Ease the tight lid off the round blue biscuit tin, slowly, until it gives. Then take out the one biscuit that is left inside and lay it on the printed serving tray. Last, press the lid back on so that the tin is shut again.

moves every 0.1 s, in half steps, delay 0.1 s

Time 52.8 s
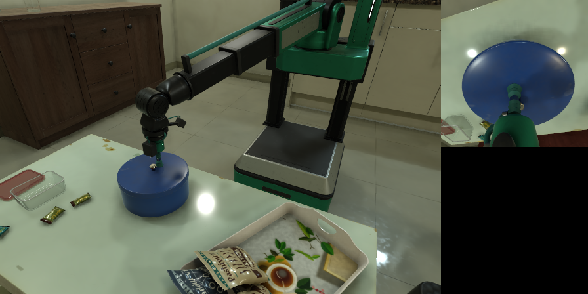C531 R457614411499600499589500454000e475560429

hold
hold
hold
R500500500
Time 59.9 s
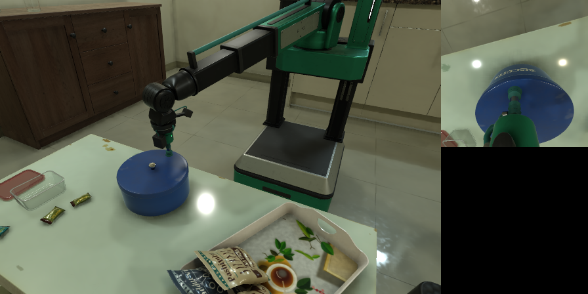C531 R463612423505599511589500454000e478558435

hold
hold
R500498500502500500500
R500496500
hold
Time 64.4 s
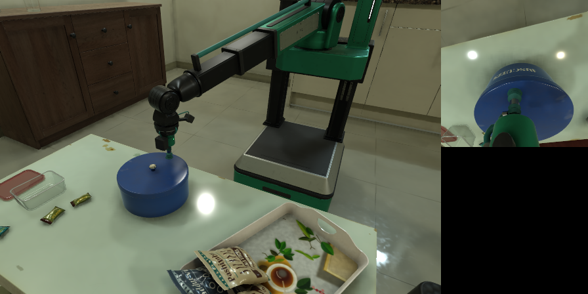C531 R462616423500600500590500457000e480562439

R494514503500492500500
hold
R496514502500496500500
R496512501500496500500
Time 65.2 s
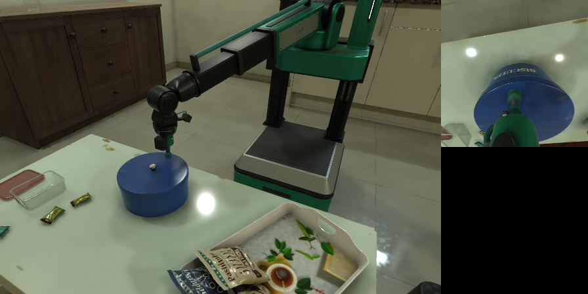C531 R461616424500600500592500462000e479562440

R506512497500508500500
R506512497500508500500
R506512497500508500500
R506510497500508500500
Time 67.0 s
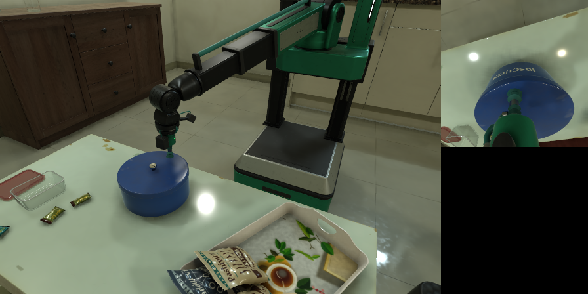C531 R463615423500600500588500453000e481560439

hold
R500494500
hold
R500494502
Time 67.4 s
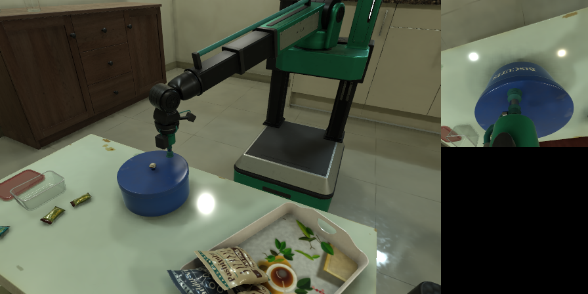C531 R463614423500600500588500453000e481560439

hold
R500494502
R500494500500498500500
R500494500
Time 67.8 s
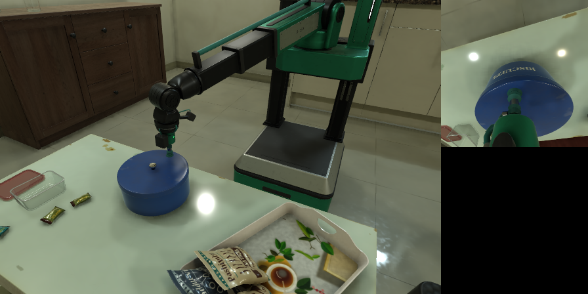C531 R463614423500600500588500453000e481559439

hold
R500494502
hold
R500494500
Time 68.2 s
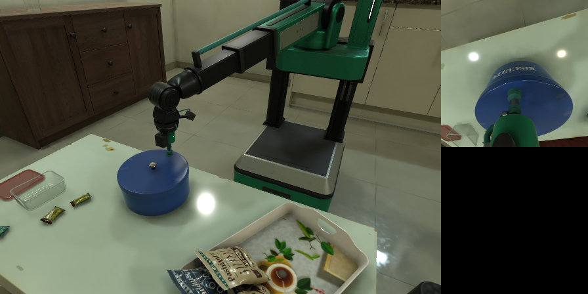C531 R463613423500600501589500454000e481559439

hold
R500494500
hold
R500494502498498500500
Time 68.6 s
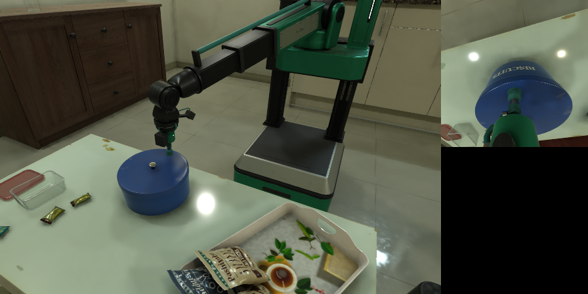C531 R463612423500600501589500454000e481558439

hold
hold
R500498500
hold
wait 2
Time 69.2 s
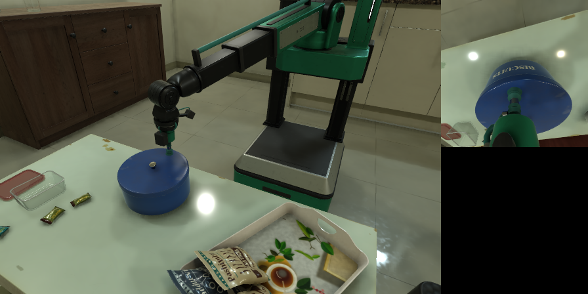C531 R463612423500600500589500454000e481558440

R500498500
R500500500
R500502500
R500504500
R500504500
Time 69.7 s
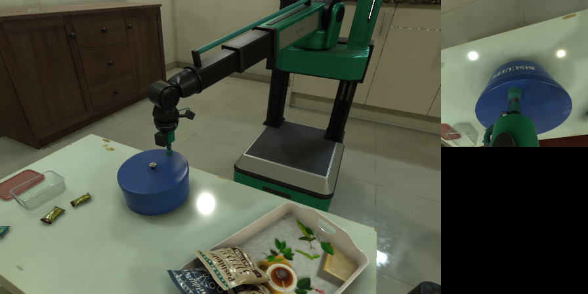C531 R463613423500600500589500454000e481559440

R500506500
R500506500
R500506500
R500504498
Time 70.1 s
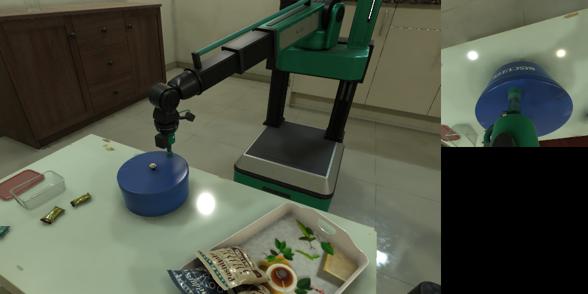C531 R463614423500600499589500454000e481560440

R500504498
R500502500
R500502500
R500500500502500500530
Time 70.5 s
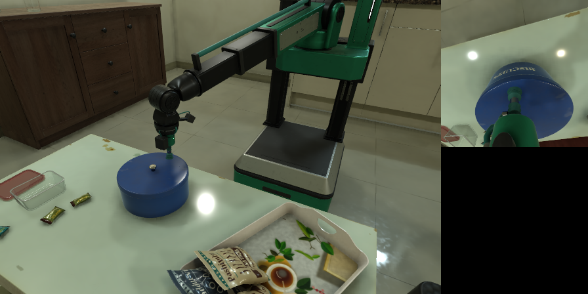C531 R463615423500600499589500454000e481561439

hold
hold
hold
R500502500
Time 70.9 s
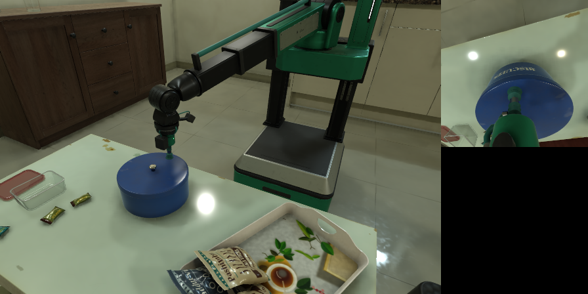C531 R463615423500600500589500454040e481561439

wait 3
R500500500
R500498500
R500494500
R500492498
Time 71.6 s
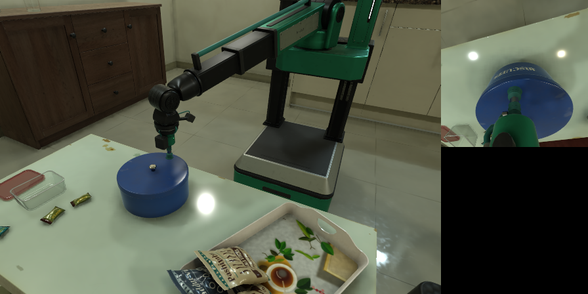C531 R463615423500600500589500454040e481561439

R498488498
R498484498
R497482494
R497482490
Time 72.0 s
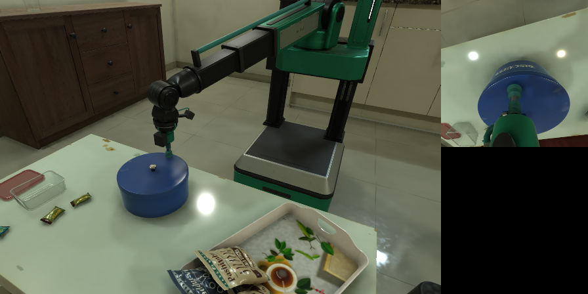C531 R462612422500600500589500454040e480558439

R494482487
R492484483
R489488479
R489494477
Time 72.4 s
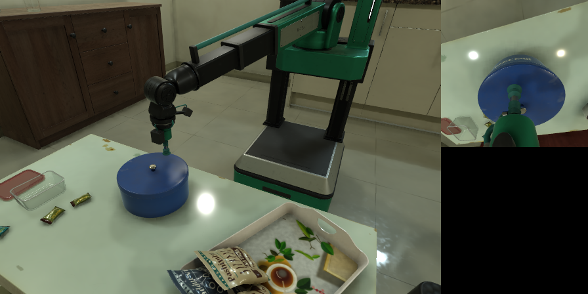C531 R461608419500600500589500454040e479555436

R489500477
R489506477
R489510479
R492514483
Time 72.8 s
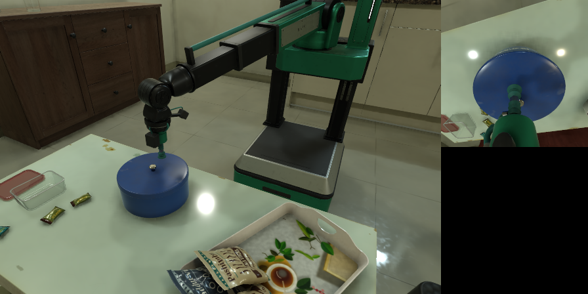C531 R458608414500600500589500454040e476555431

R494516487
R495518489500500500460
R497516492
R498516496
